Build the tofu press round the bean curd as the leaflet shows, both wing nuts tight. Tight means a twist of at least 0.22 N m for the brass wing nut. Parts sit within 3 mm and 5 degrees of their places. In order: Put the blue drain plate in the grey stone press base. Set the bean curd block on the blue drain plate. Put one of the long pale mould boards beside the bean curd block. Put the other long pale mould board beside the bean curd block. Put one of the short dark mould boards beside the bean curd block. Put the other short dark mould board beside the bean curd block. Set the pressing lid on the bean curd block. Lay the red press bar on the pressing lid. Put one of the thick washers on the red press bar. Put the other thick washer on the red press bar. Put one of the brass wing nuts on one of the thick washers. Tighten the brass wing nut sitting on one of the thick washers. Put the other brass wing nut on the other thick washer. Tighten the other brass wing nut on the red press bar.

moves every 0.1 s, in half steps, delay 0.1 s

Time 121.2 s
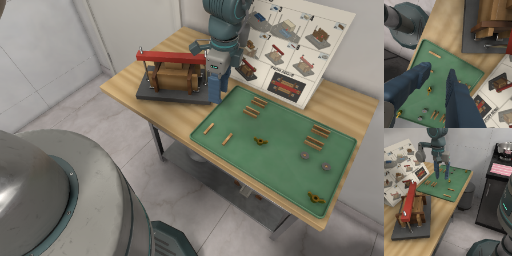C553 R518619370500600503545497589037e487472334

R573514458501510497500
R572516457501510497503
R574516456501512497503
R574516456501510497503
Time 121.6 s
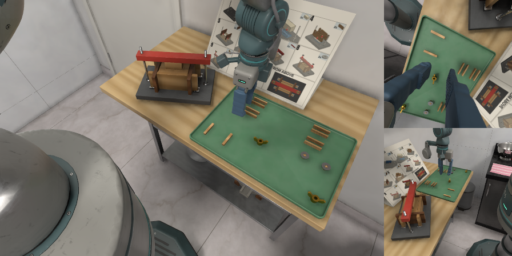C553 R535623361501600504552496586037e497477328

R572518457501510497503
R572522456501508497496
R570524458501508497500
R570524457499506498500
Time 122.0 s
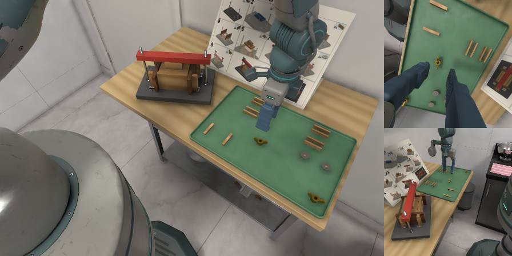C553 R551628352502600504557495582041e506484322

R566526455499506498500
R564528456
R562528459500504497500
R557530462
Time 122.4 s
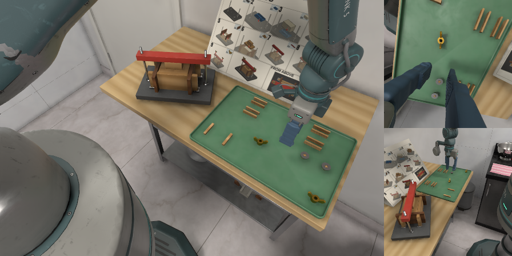C553 R566634343502600504560495580036e515493316

R543534470500502500500
R528540478500502500500
R514540489
R505536496
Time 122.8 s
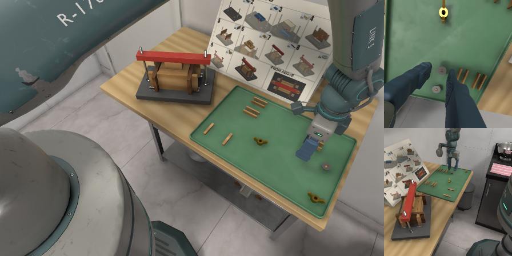C553 R575643337502600504562496579036e520503313

R499526498
R496518498
R499508498
hold
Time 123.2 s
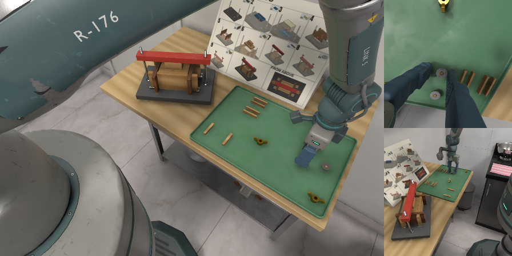C553 R575649337502600504562495579036e521507314

hold
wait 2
R497496500
R494496499
hold
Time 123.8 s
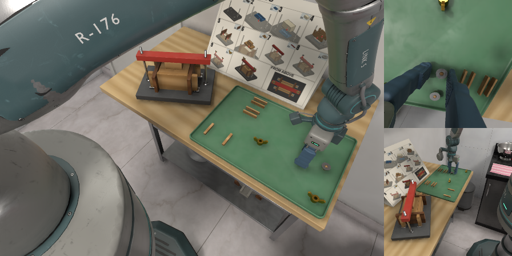C553 R575649337503600504562495579036e521506314

R496496501
hold
hold
R498498497500500500496
R498500497500500500493
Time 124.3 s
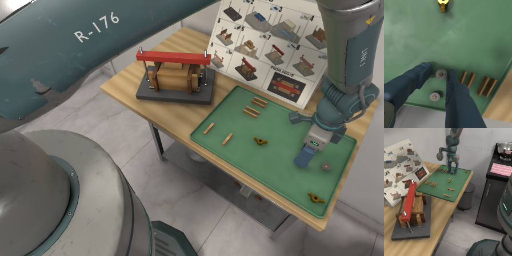C553 R575649337503600504562495579036e521506314

R498502497
R496500498
hold
hold
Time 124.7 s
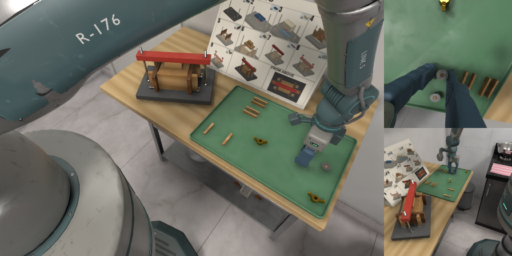C553 R575649337502600504562495579029e521507314

R497496500502500499471
hold
hold
R499504498
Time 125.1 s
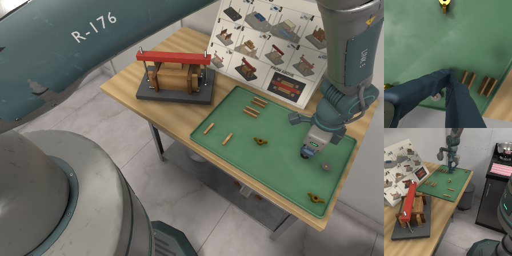C553 R574649337503600505562495579000e521507314

R499498498499500498500
hold
hold
hold
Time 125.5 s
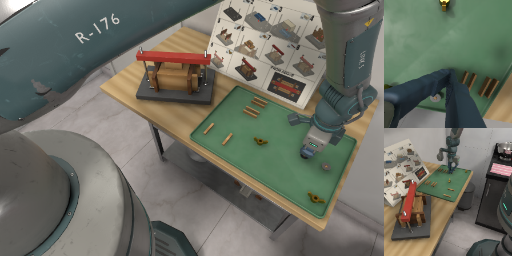C553 R575649337503600504562495579000e521507314

R497492500
R497488500
R497486500
R499484498
R499482498
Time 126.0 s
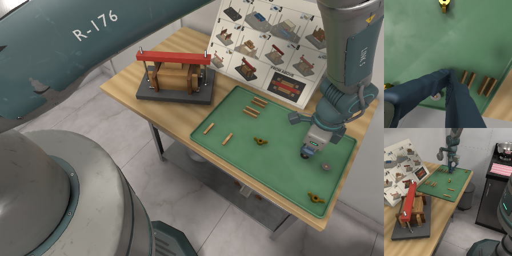C553 R574648337503600504562495579000e521505314

R499480498
R497484500
R497488500
hold
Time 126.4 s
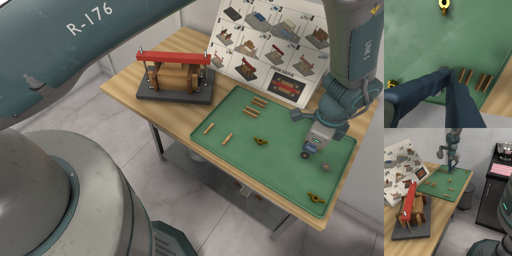C553 R575645337503600504562495579000e520503313

hold
hold
R497496500502500499514
R497496500505500496511
R497496500506500495500
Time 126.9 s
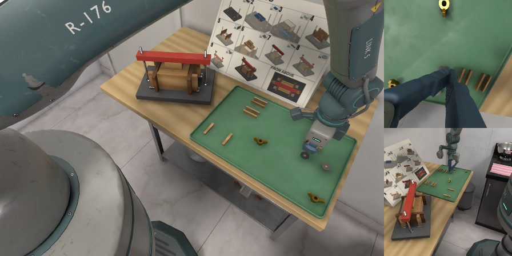C553 R575644337504600505562494579001e520502313

R500496500508500494510
R500496503509500493500
R498496501511500491516
R498494501511500491500
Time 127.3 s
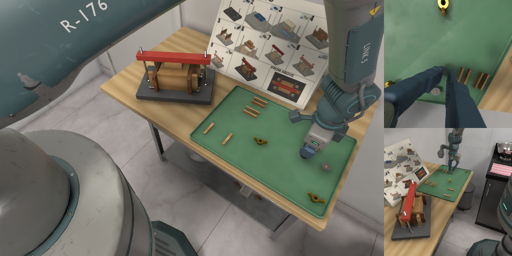C553 R575644337509599511561486578025e520500311

R497494500509500493504
R497496500506500495500
R499496498505500496500
hold
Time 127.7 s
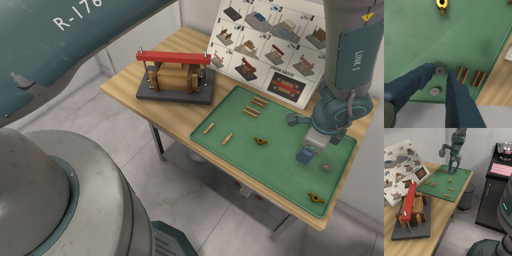C553 R575644338513598517560479577031e520499310

hold
hold
R497498500
R497500500
R497504500
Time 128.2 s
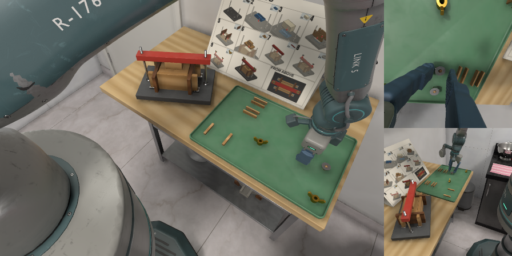C553 R575644337514598517560478577031e520499310

R497504500
R497504500
R496504498
R496506498
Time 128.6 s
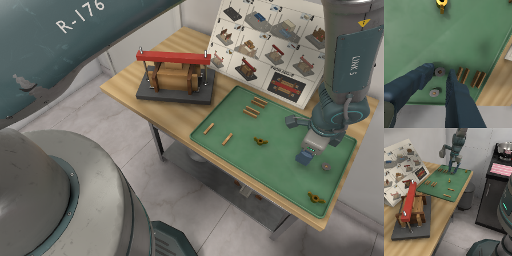C553 R575646338514598517560478577031e521500310

R498506497
R499504498
R497504500
R497504500
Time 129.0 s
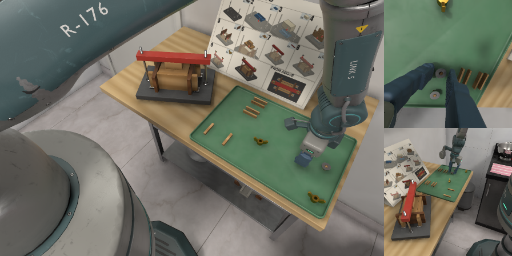C553 R575647337514598517560478577031e521502310

R497504500
R499504498
R497504500
R497496500
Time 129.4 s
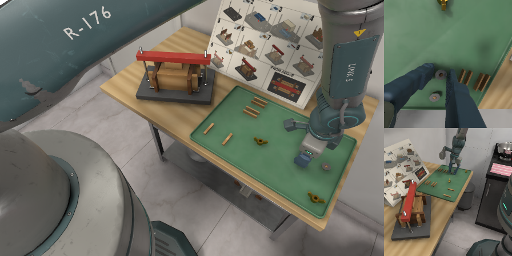C553 R575648337514598517560478577031e521503310

hold
hold
hold
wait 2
R498498497498500501496
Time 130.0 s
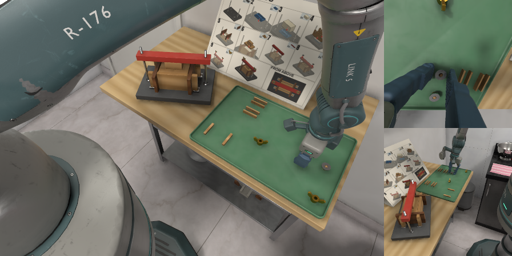C553 R575648338514598517560478577031e521502310

R498500497497500502500
R496502498495500504500
R495502497495500504500
R495500497497500502500
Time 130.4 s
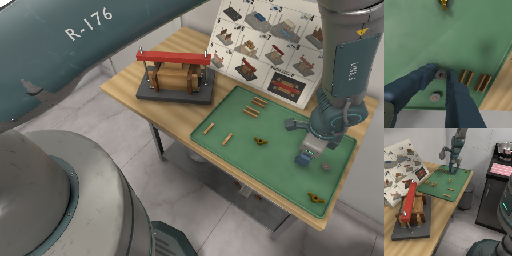C553 R575649337511598515561481577027e521503311

R498498497497500502500
hold
hold
hold
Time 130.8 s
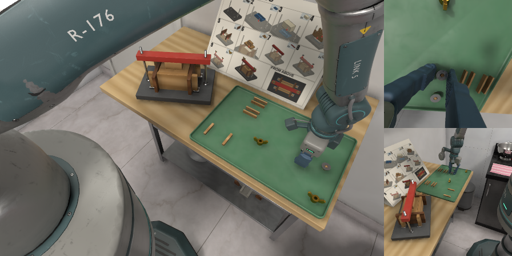C553 R575649337510599513561484578027e522504311

R496498498500500500496
R496500498500500500492
hold
R497498500
hold
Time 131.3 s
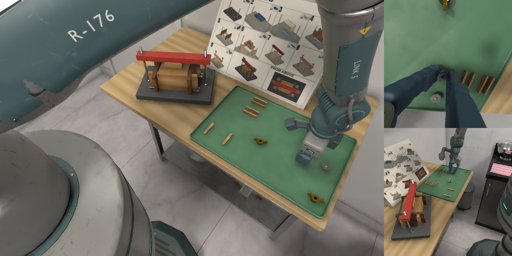C553 R575649337510599513561484578019e522504311

hold
hold
hold
hold
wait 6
